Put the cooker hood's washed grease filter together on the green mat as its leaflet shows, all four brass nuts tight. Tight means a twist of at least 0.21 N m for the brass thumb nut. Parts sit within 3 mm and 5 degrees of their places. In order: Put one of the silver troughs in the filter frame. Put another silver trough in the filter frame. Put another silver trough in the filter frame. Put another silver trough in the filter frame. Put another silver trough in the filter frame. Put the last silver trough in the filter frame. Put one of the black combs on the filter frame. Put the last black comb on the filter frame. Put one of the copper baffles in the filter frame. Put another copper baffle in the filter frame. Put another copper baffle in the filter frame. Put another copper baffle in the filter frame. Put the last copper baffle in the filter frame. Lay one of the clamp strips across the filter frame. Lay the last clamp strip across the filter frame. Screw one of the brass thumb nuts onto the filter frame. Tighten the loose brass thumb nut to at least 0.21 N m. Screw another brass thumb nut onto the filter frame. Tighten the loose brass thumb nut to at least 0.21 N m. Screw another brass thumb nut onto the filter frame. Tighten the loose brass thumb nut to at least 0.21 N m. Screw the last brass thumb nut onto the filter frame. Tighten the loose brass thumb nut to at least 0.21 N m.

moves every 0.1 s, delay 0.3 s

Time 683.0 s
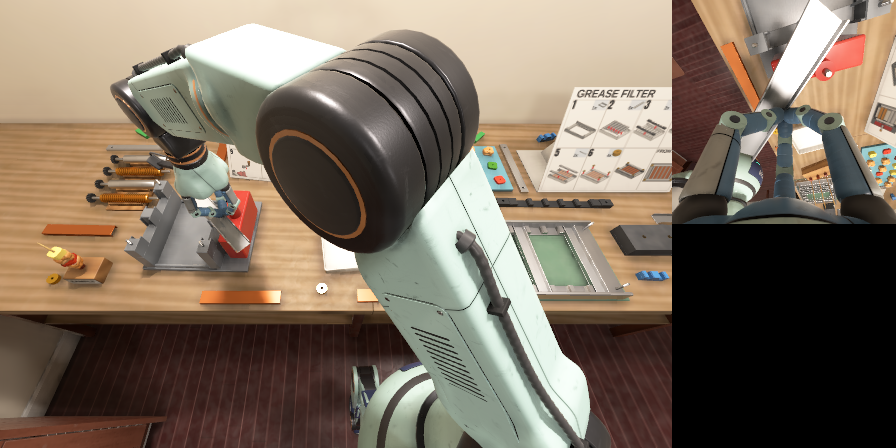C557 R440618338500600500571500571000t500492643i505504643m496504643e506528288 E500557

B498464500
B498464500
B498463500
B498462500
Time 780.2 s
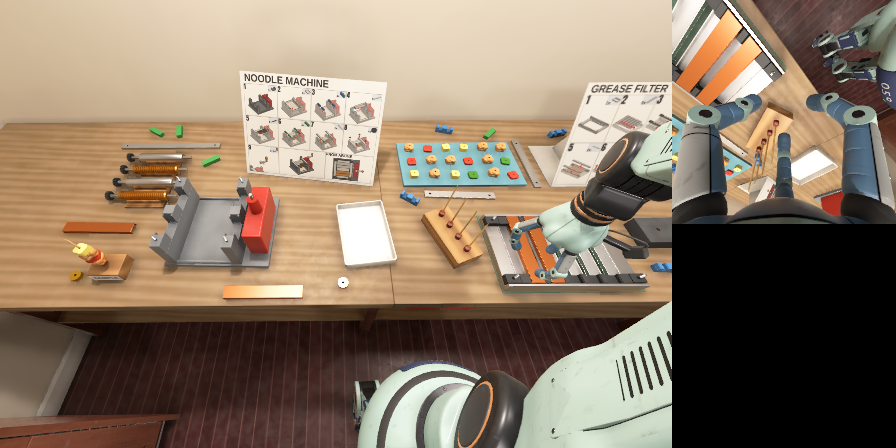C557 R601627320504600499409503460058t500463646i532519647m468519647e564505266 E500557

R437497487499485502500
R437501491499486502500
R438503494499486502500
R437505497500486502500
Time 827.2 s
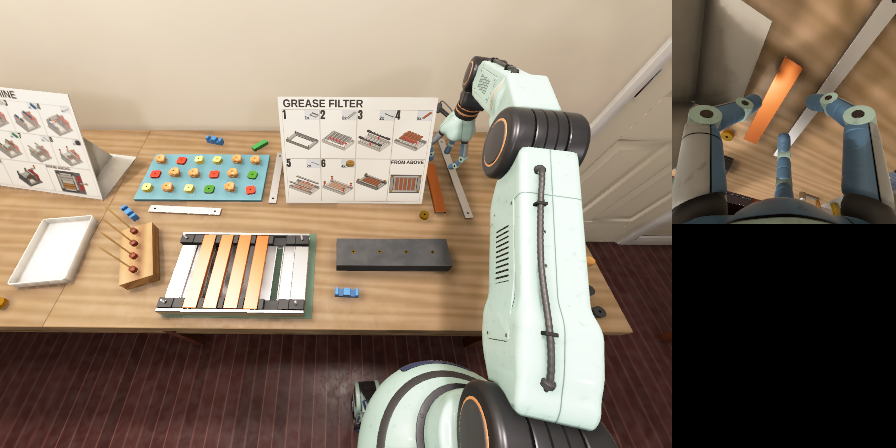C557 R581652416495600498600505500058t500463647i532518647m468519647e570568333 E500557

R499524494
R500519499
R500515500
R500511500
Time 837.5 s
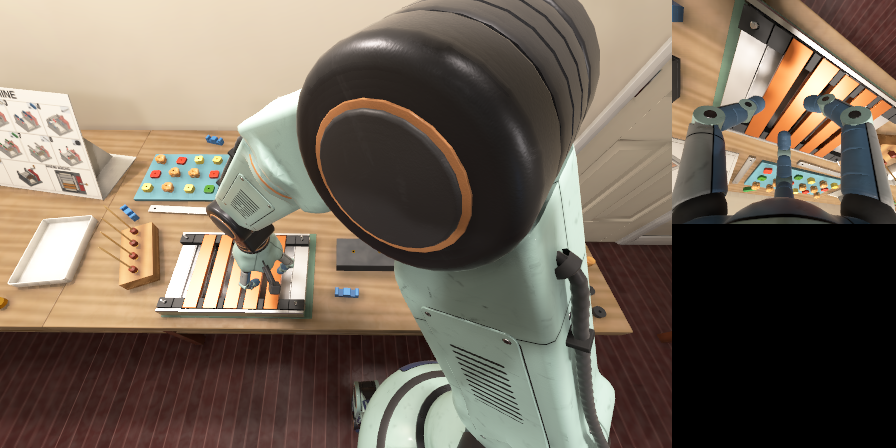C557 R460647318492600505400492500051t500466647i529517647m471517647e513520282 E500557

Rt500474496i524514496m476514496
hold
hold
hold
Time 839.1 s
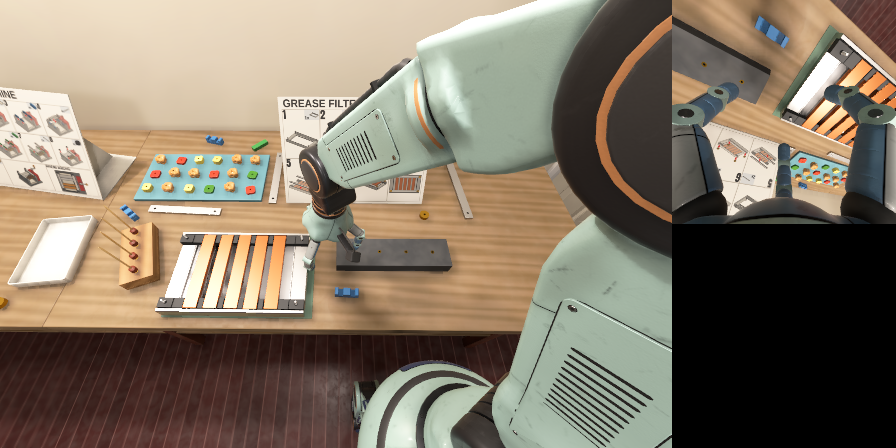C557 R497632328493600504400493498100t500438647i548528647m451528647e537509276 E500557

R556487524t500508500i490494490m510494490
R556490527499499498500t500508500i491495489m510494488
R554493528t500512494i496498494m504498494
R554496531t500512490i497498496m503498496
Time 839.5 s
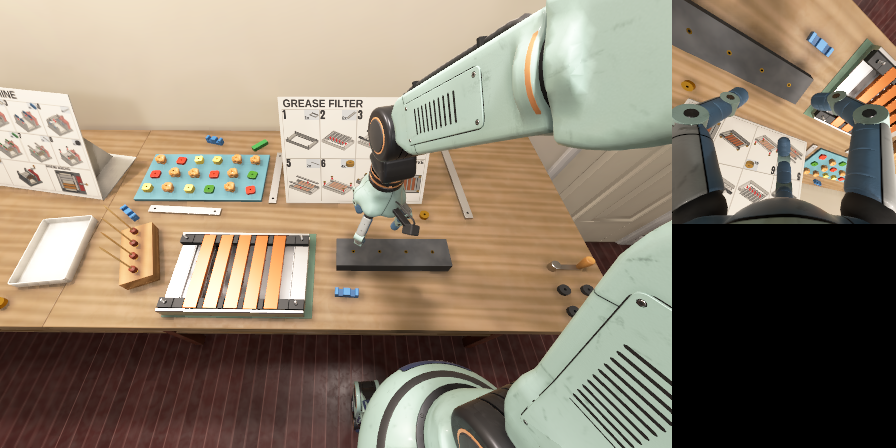C557 R522625338494600503400494498072t500449646i535520642m465520643e547507272 E500557

R553499534500500498500t500512488
R551503536500500497500t500509496i495497498m505497497
R549507538t500510500i486492493m514492492
R546510540500499498500t500497503i500501500m500501500
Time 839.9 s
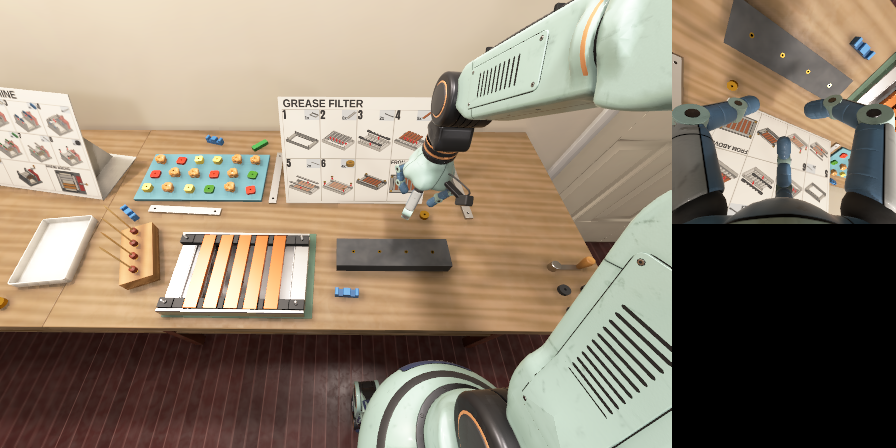C557 R545622350494600502400494497051t500463639i528516633m472516634e552508277 E500557

R545513543t500498496
R542517545500500498500t500497496
R539521546500500498500
R535524547t500500499
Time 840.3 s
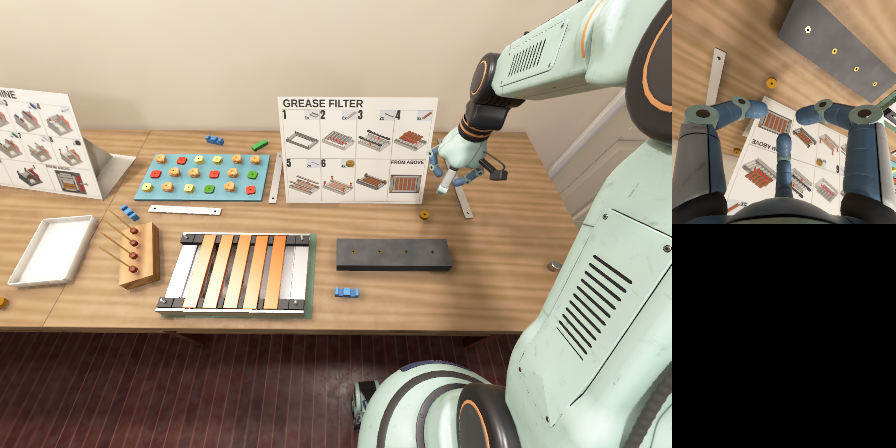C557 R565625367496600501400496496038t500469637i522513630m478513630e558515291 E500557

R533526548500499499500m499500500
R531528547
R530530546
R526533541501500498500
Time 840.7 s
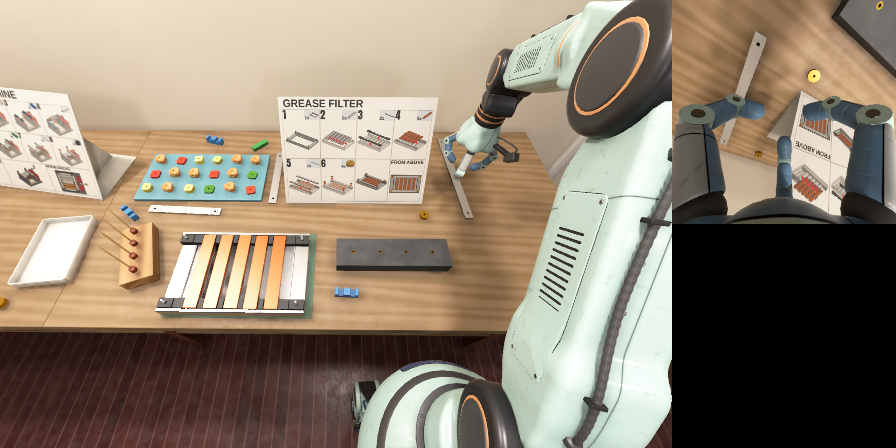C557 R581634387498600500400498496046t500468633i526516632m474516632e566529309 E500557

R521535534
R511534520
R503529507501499499500
R500516501
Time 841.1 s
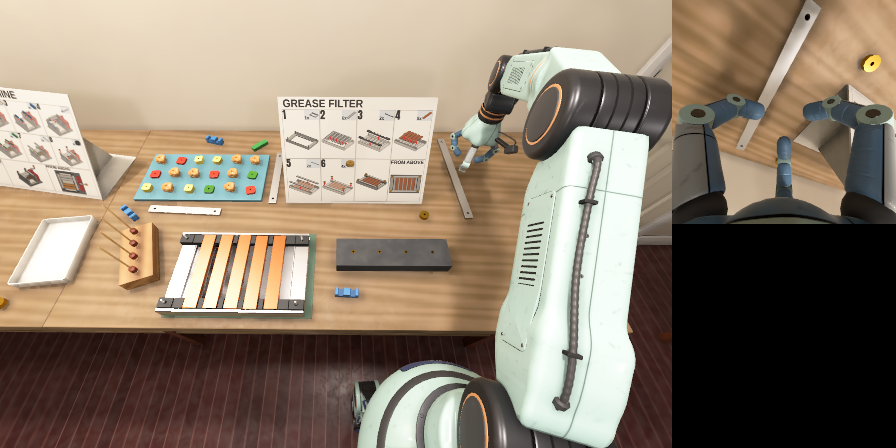C557 R592645404499600499400498495046t500468633i526516632m473516632e573551325 E500557

R499506500
hold
hold
R498511510
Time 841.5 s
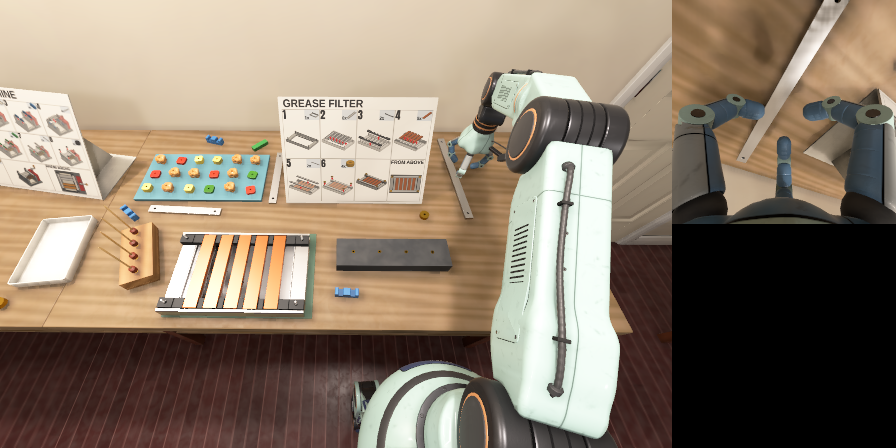C557 R595656409500600500400500494046t500468633i526516632m473516632e576563330 E500557

R497522519
R497529520499499500500
R498527515
R499523507
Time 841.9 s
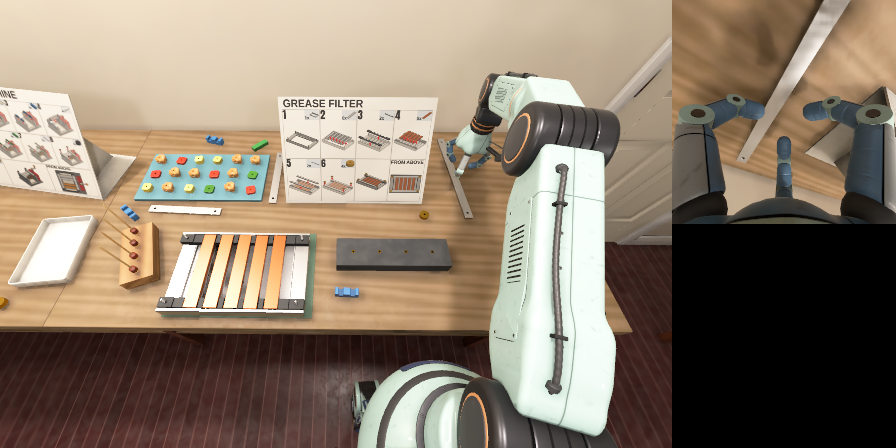C557 R594659412500600500400500494046t500468633i526516632m473516632e575565332 E500557

R499519502
R500514500
R500510500
R500506500
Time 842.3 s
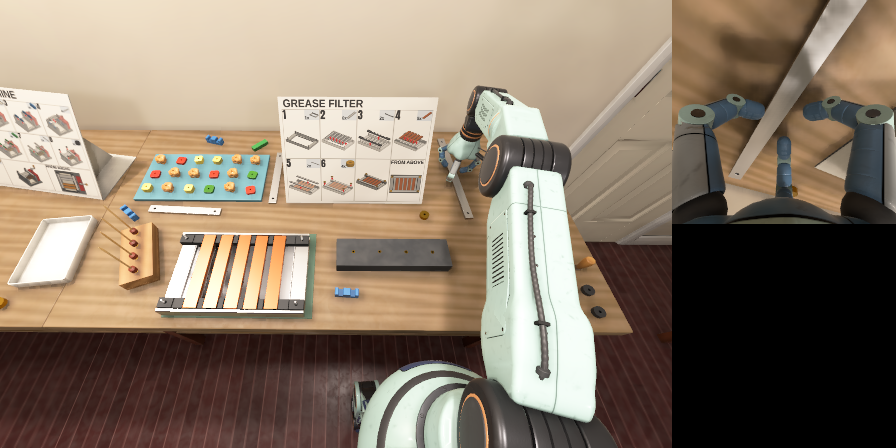C557 R593670417500600499400500493046t500468633i526516632m473516632e575583336 E500557

hold
hold
Rt500511500i490494500m510494500
hold
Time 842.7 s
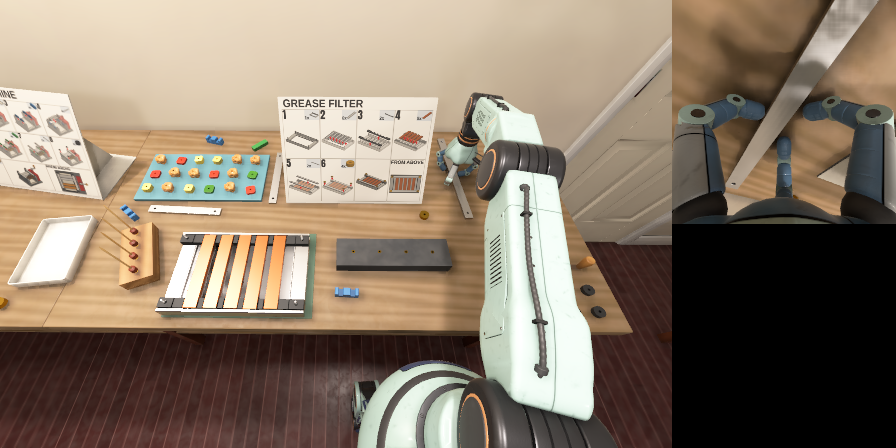C557 R593674417500600500400500493046t500469633i526516632m473516632e575585336 E500557

Rt500504500i490494500m510494500
Rt500502498i497497497m503498497
Rt500511493i488491490m512491490
Rt500519487i480487481m520487481
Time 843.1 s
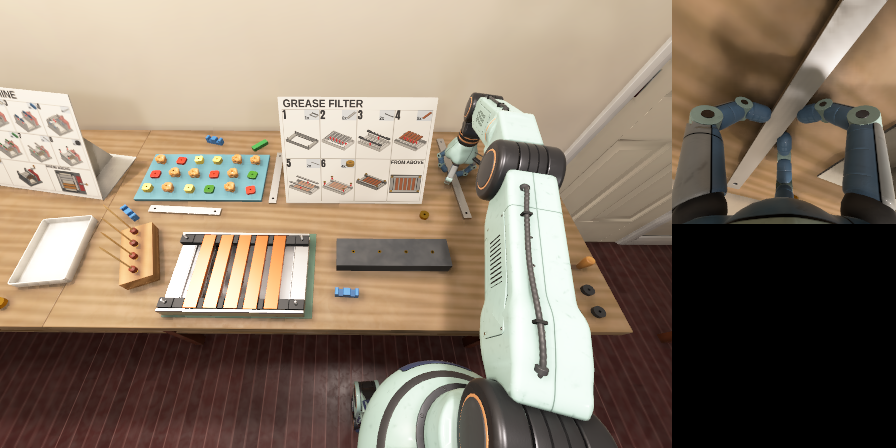C557 R593674417500600500400500493031t500476633i519512633m480512633e575585336 E500557

Rt500521486i479485480m520485481
Rt500524485i484483485m516483486
R500499500i490483490m510483491
R500498500m509483491
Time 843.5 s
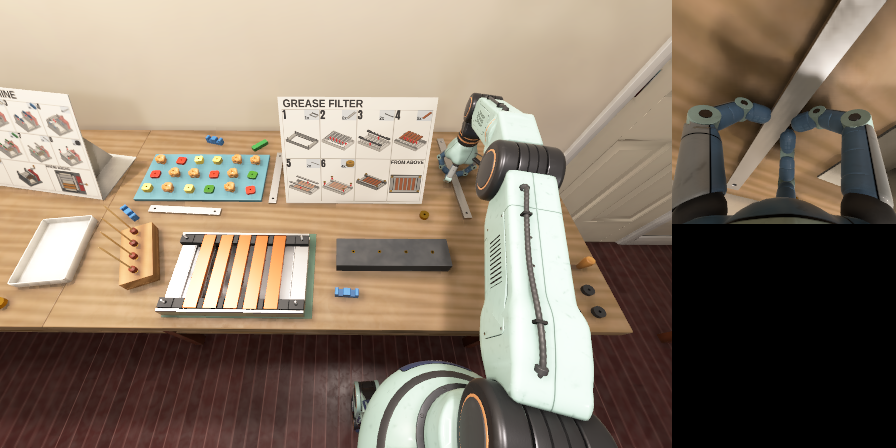C557 R593674417500600500400500493019t500476632i508511626m492511626e575585336 E500557

R500495500t500524483i491482487m509482488
R500490500
R500482500t500523482i493482487m507482488
R500473500t500522483i494482489m505482490
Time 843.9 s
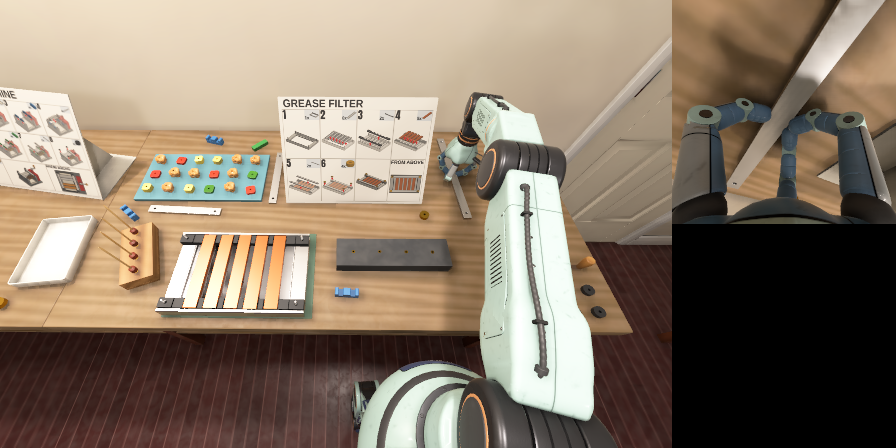C557 R593673417500600499400500493017t500476633i506511629m493511628e575585336 E500557

R501467500t500521484i496482490m504483491
R500467500i497483491m502483492
R500474500t500523482i495482489m504482490
R500487500t500525480i494481488m505481489
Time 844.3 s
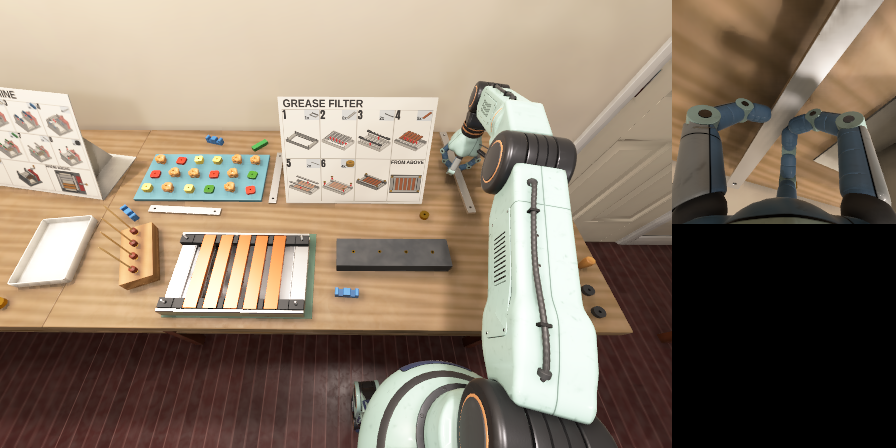C557 R593665417500600500400500493017t500476633i506511629m493511628e575580335 E500557

Ri494480488m505480489
hold
Ri495480488m504480489
R499492499
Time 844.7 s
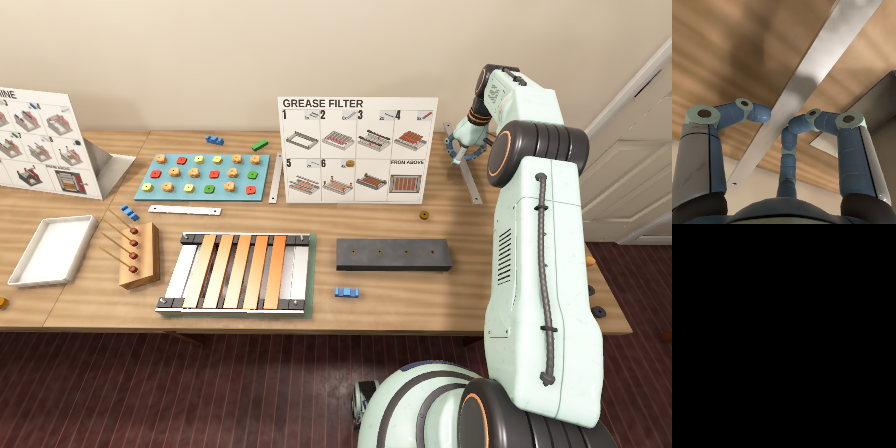C557 R593656417500600500400500493017t500476633i506511629m493511628e575575334 E500557

R499479499500501500500i496479489m503479490
R495470490500506500500
R486469473500514500500
R478470460500520500500t500525479i497479489m502479490
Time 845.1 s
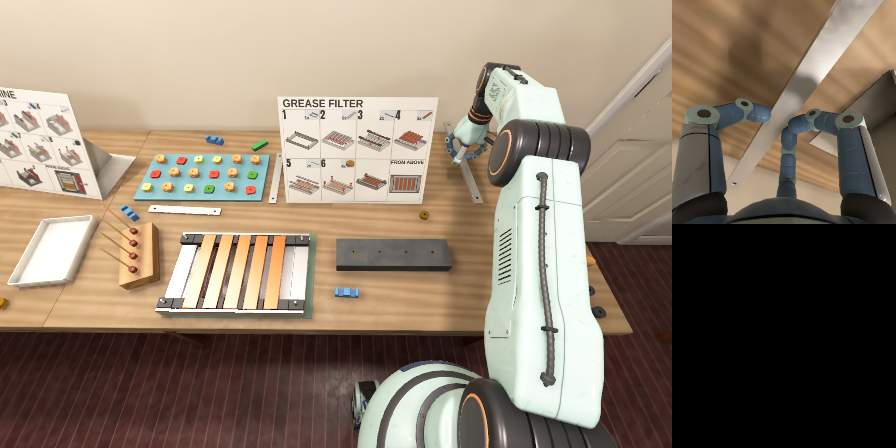C557 R593655417500600499400500493017t500476633i506511629m493511628e575574334 E500557

R475475453500522500500
R472481451500522500500
R467484453499522500500
R461487457499523500500
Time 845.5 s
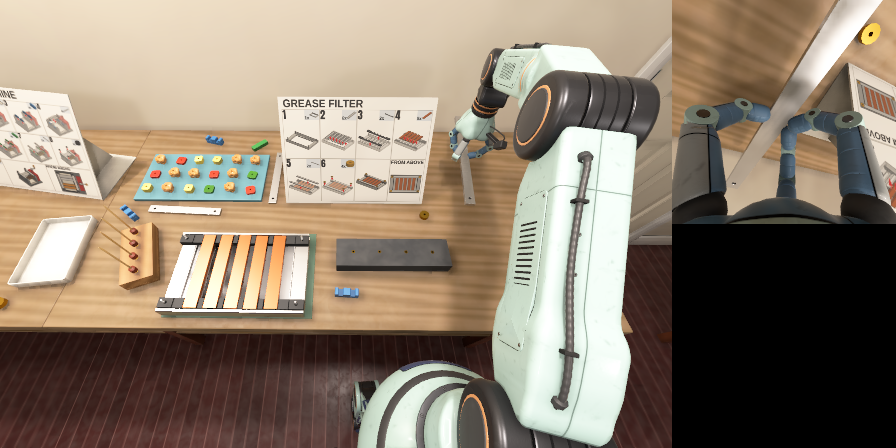C557 R588643407500600500401500511016t500475633i506510629m493510629e571552326 E500557

R456491463499522500500
R452495470499522500500
R448500479499522500500
R443505488499522500500
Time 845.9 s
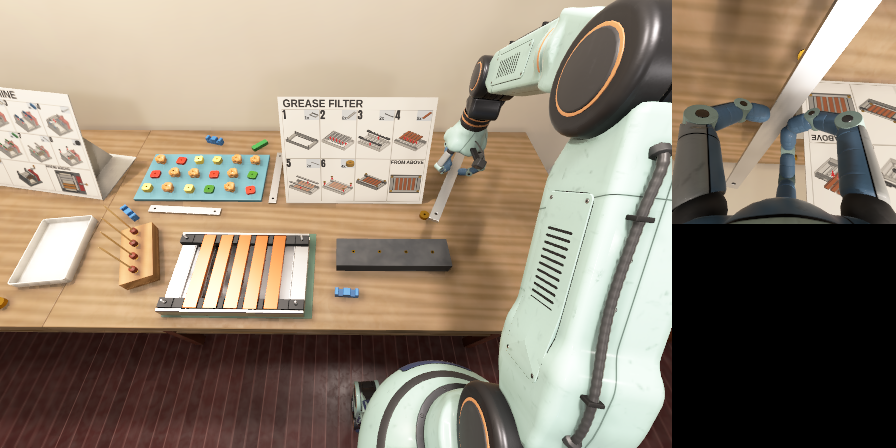C557 R574636386500600501410500544016t500475633i506510629m493510629e564530311 E500557

R441509496499522501500t500526478i498480490m502480491
R442511502499522501500
R444513506500522501500
R446514509500521500500
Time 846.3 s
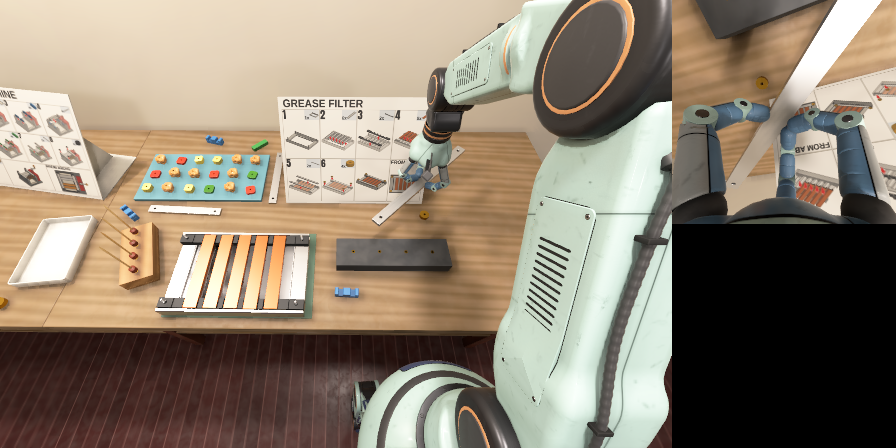C557 R549636376501600501432500574016t500475633i506510629m493510629e554523304 E500557

R448514510500520500500
R456512510500517501500
R466510508501514501500
R478506506501509501500
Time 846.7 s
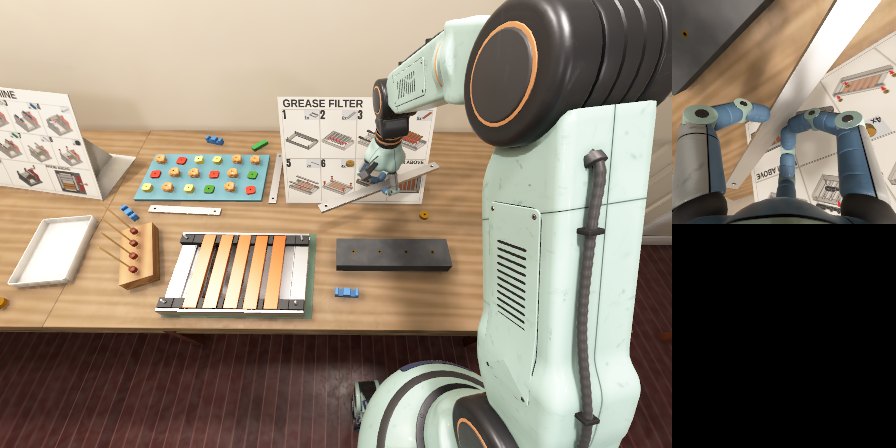C557 R525642378501600500459501591016t500475633i506510629m493510629e543528308 E500557

R490502503
hold
hold
hold
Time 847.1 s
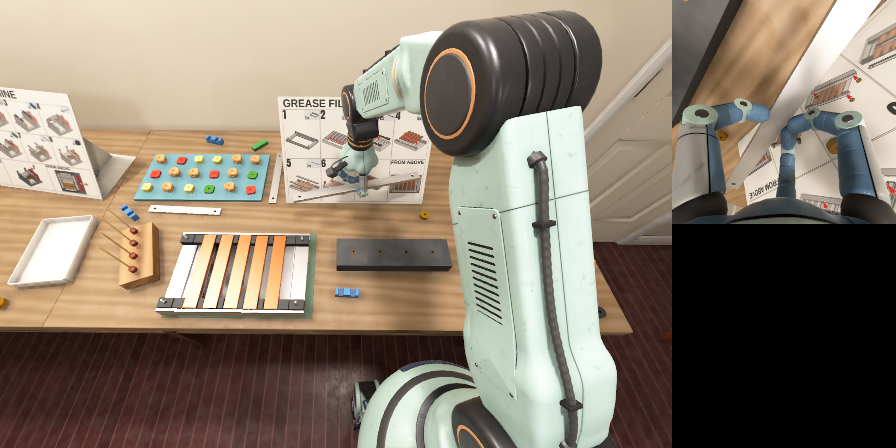C557 R513645380501600500476500597016t500475633i506510629m493510629e535533312 E500557

Rt500526477m501480492 B499503500
B497508500
B494515500
B491521500
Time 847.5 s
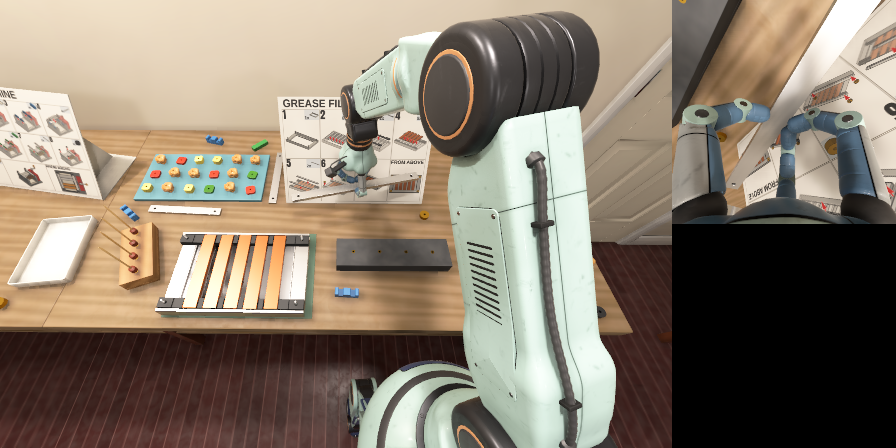C557 R512646380500600500476500597016t500475633i506510629m493510629e535534312 E500557

B489525499
B488530499
B487533499
B486534500
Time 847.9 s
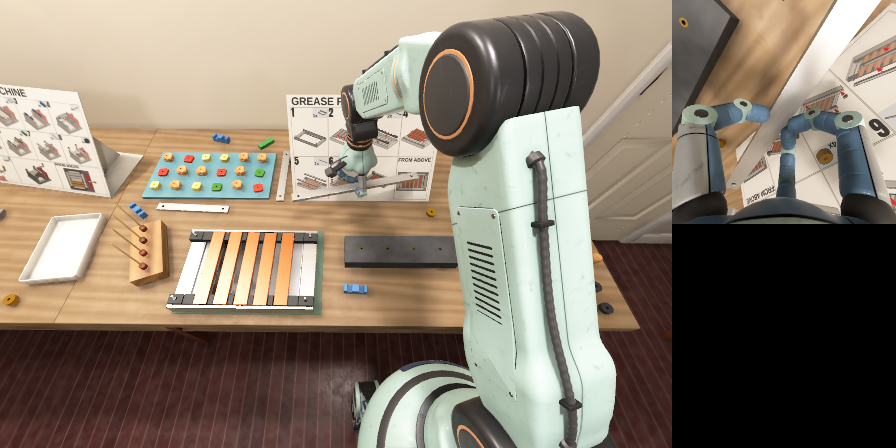C557 R512646380500600500476500597016t500475632i506510629m493510629e536534313 E500557

B486534500
B486534499
B487533499
B488529499
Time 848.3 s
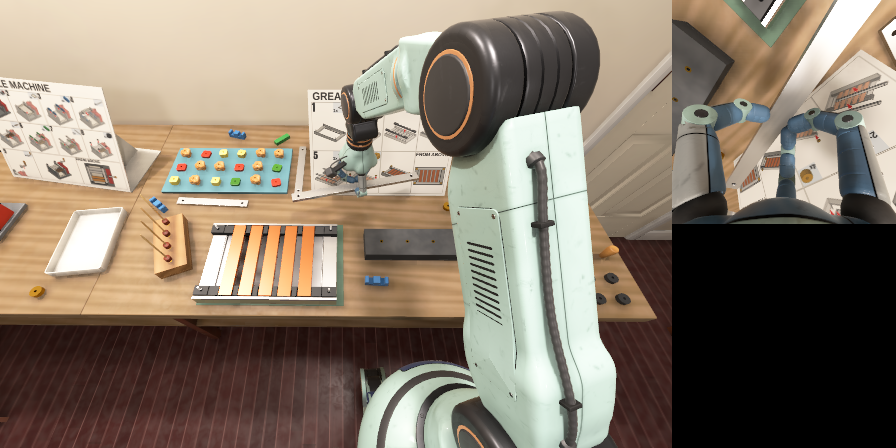C557 R512646380500600500476500597016t500475632i506510629m493510629e537534313 E500557

B489525500
B492520500
B494515500
B496509500
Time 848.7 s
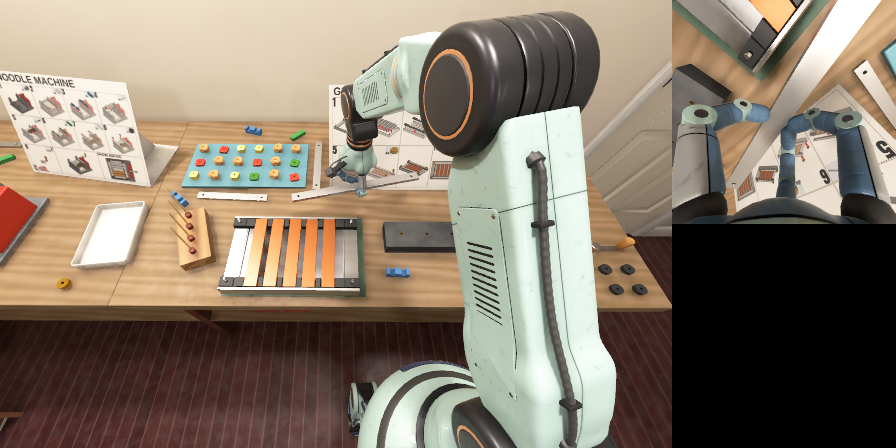C557 R512645380500600501476500597016t500475632i506510629m493510629e537533313 E500557

hold
hold
hold
hold
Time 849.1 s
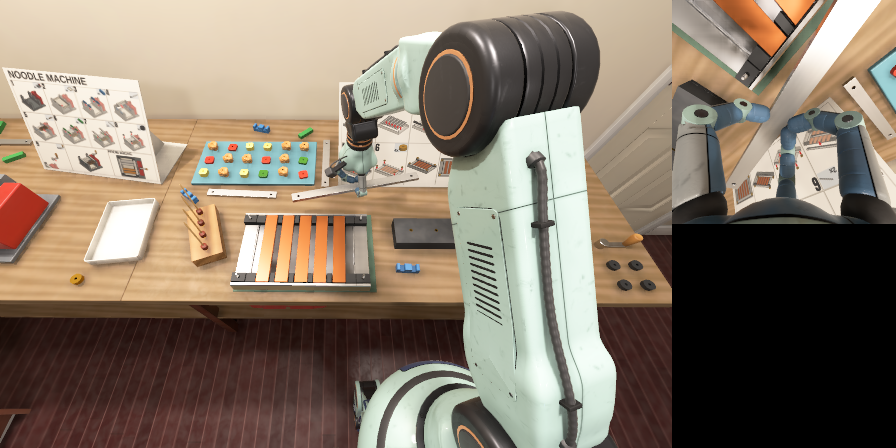C557 R512645380500600501476499597016t500475632i506510629m493510629e536533312 E500557

hold
hold
hold
R488499495500502500500
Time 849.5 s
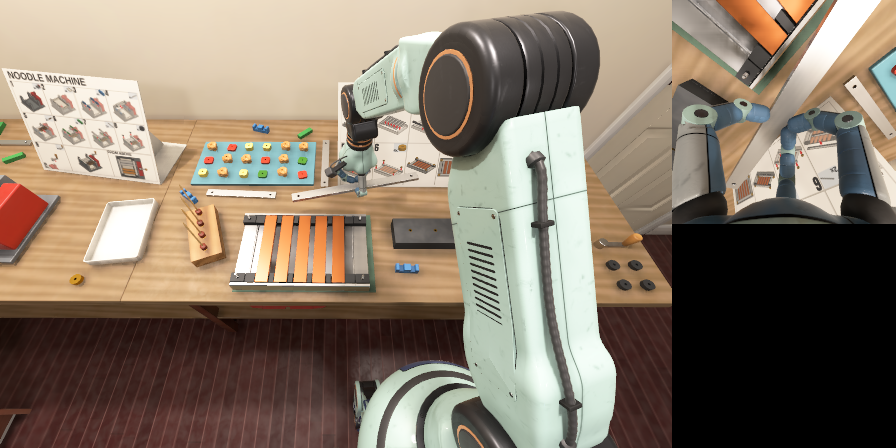C557 R512646380500600500476500597016t500475632i506510629m493510629e535534312 E500557

R474499490501504500500
R461499485501506500500
R453499481501507501500
R449500480501508501500
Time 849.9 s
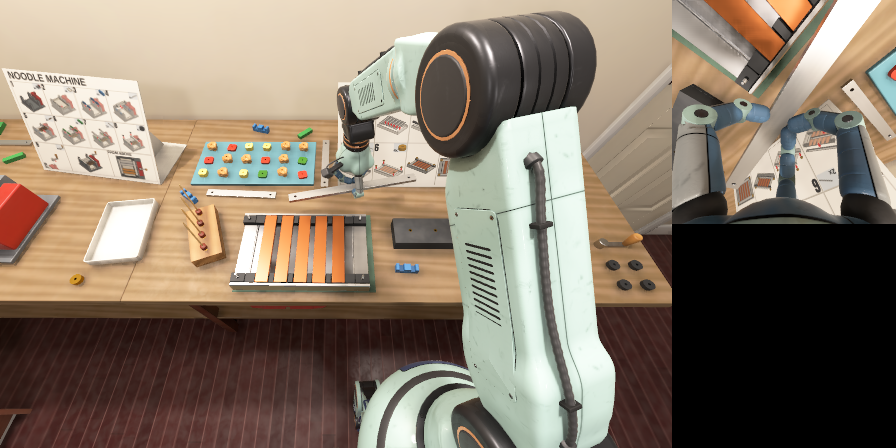C557 R508646379500600501478499598016t500475632i506510629m493510629e534533312 E500557

R451502481501508501500
R457511484501507501500
R466521487501506501500
R482525493500505501500
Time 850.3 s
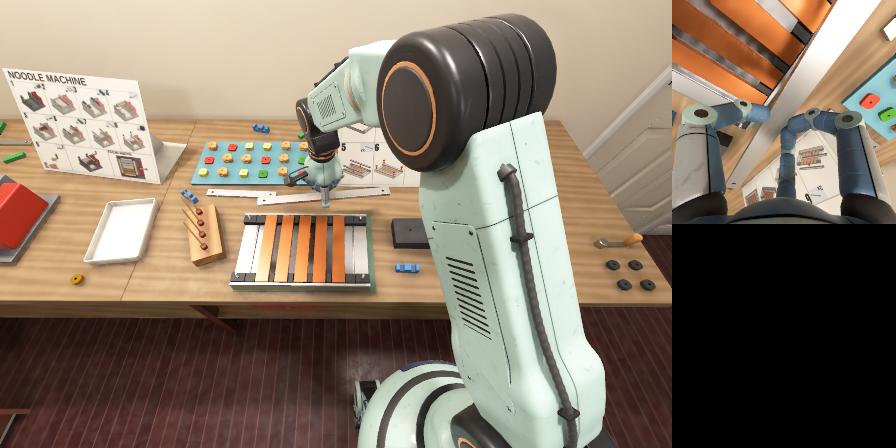C557 R488646370500600503489497599016t500475632i506510629m493510629e525533308 E500557

R495523498500503501500
R501514500
hold
hold
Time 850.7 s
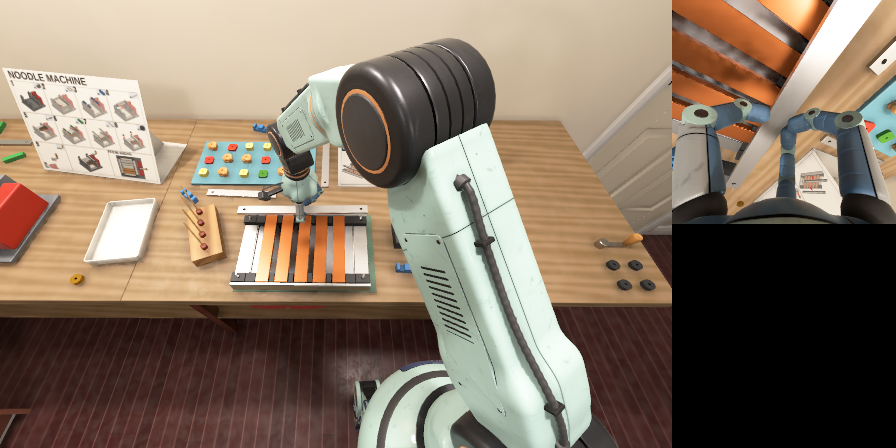C557 R477655366499600503498497600016t500475632i506510629m493510629e517537307 E500557

hold
R500500501501500500500
R501501501502500500500
R501502501
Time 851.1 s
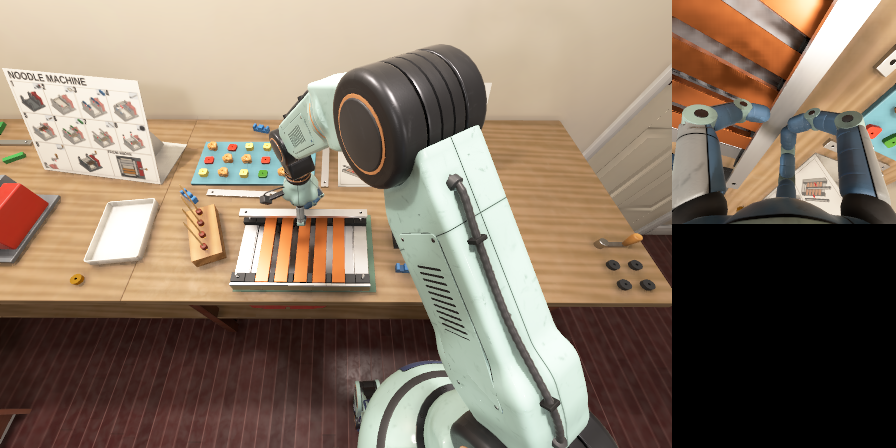C557 R477657366499600504498496600016t500475632i506510629m493510629e516539309 E500557

R500503500
R500503500
R500503500
R500503500
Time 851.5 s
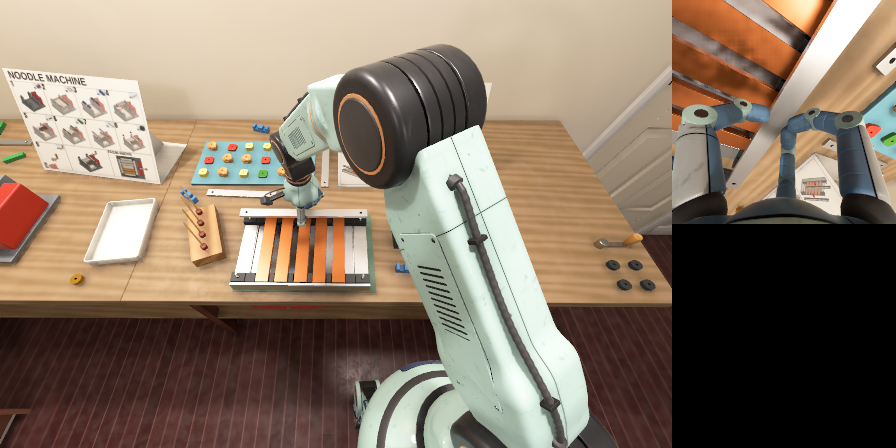C557 R477658366499600505498495600016t500475632i506510629m493510629e516539309 E500557

R500503500
hold
hold
hold
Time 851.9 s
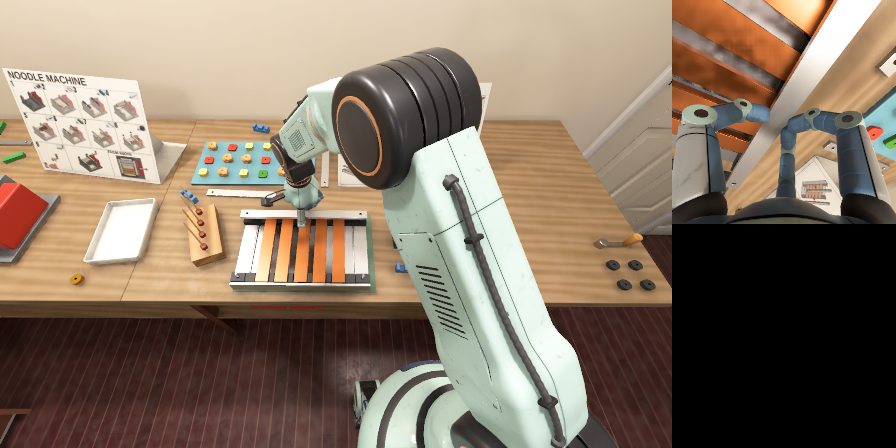C557 R477659366499600505498495600017t500475632i506510629m493510629e516540309 E500557

hold
R500503500
R500506500
R500506500
R500503501
